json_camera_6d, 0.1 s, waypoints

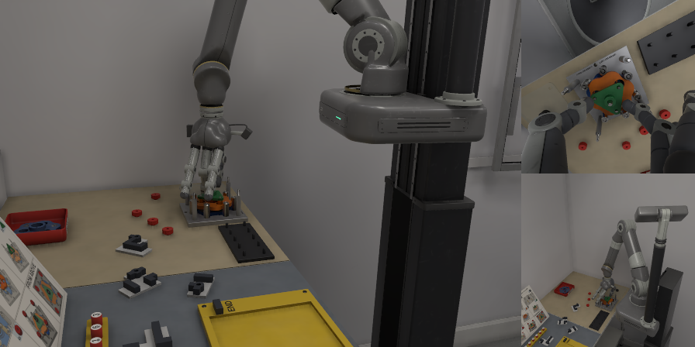R -125 26 1287, -1 96 28, -22 27 -94, 49, tips 0 -37 176, 30 123 158, 0 35 178, -30 121 160. Base. Camera 467, 2 -96 -28
{"arm": {"position": [-0.125, 0.026, 1.287], "rotation": [0.975, 0.075, -0.208, -0.221, 0.268, -0.938], "gripper": 0.049, "thumb": [0.000, -0.037, 0.176], "index": [0.030, 0.123, 0.158], "middle": [0.000, 0.035, 0.178], "ring": [-0.030, 0.121, 0.160]}, "base": [0.000, 0.000, 0.000]}

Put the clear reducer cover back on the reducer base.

{"arm": {"position": [-0.124, -0.010, 1.280], "rotation": [0.973, 0.078, -0.218, -0.231, 0.262, -0.937], "gripper": 0.050, "thumb": [0.000, -0.038, 0.176], "index": [0.030, 0.125, 0.156], "middle": [0.000, 0.036, 0.178], "ring": [-0.030, 0.125, 0.157]}, "base": [0.000, 0.000, 0.000]}
